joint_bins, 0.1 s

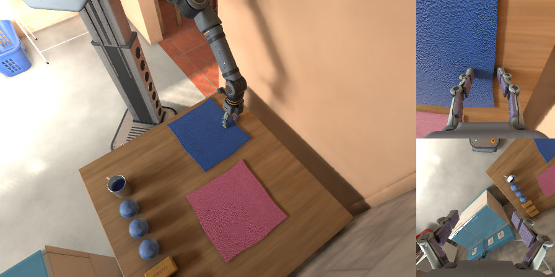R joints 110 -23 3 8 -111 25, 606 28 1371, 0 0 -100, 0 100 0, 106. L joints -28 56 53 87 -47 2, 186 635 780, 5 -5 -100, -74 67 -7, 51. Torso joints 869. Camera 805 692 1701, -48 -13 -87, -19 98 -5

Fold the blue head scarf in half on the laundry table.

121 128 140 126 122 129 255 130 127 126 128 127 127 123 128
